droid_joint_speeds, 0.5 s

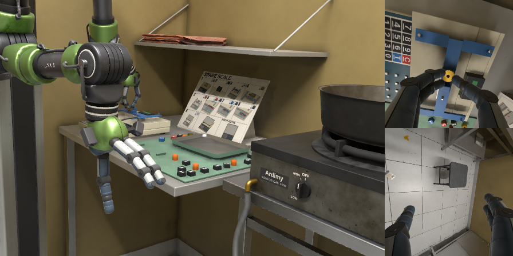R joints 35 -22 118 0 -100 0, 336 -398 148, 48 -34 -81, 66 -47 58, 126, tips 0 -75 146, 12 74 147, -12 74 147. L joints 97 12 78 30 -63 128, 63 727 112, -1 -1 -100, 61 80 -1, 11, tips 0 14 144, 12 -15 146, -12 -15 146. Torso joints 844. Base. Camera 498 -1076 423, -8 97 -21, 99 9 5

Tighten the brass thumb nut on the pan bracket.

[0.00, 0.00, 0.00, 0.00, 0.00, 0.00, 0.00, 0.000, 0.000, 0.000, 0.000, 0.000, 0.000, 0.000, 0.000, 0.000, 0.00, 0.45, -0.67, -0.09, -1.16, -1.88, 1.00, 0.000, -0.002, 0.001, 0.000, -0.003, 0.000, 0.000, 0.003, -0.001, 0.000, 0.000, 0.000, 0.000]
